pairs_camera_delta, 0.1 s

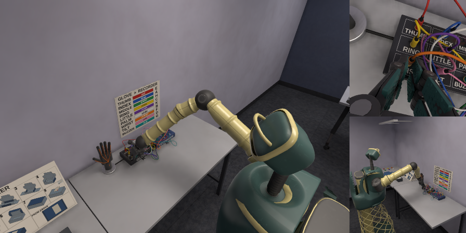R -295 280 1463, -38 51 77, 68 -40 61, 11. Base. Camera 1152, 3 -82 -58

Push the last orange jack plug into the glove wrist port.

position x=+1 y=+7 z=+5 rotation rx=+0.1 ry=+0.1 rz=+0.0 grip=-11 | base forward=+0 left=+0 turn_left=+0.0
